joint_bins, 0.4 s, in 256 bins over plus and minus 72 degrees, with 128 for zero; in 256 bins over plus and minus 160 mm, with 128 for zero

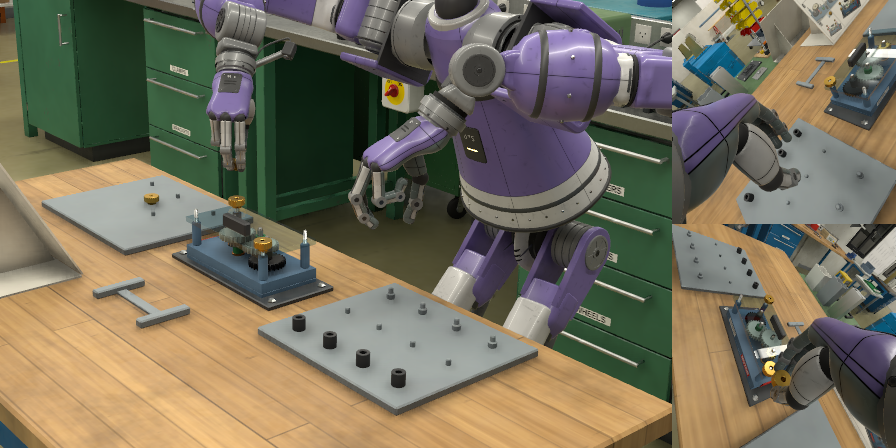R joints 143 59 -112 128 81 -48 30, 452 -117 142, 0 0 -100, 73 69 0, 19, tips 15 29 124, 24 62 125, 6 64 125, -10 43 56. L joints 150 80 -114 122 87 -57 19, 472 270 163, 0 0 -100, -91 42 0, 37, tips 16 -21 124, 24 -73 125, 6 -72 125, -10 -40 66. Torso joints 404. Base. Camera 1408 1311 662, -59 -73 -34, -78 63 1

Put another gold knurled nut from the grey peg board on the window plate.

123 95 134 118 119 127 154 9 128 129 127 128 128 128 128 128 127 128 128 128 128 128 128 128 128 128 128 98 128 128 128 128 128 128 128 128 128 128 128 128 129 128 128 128
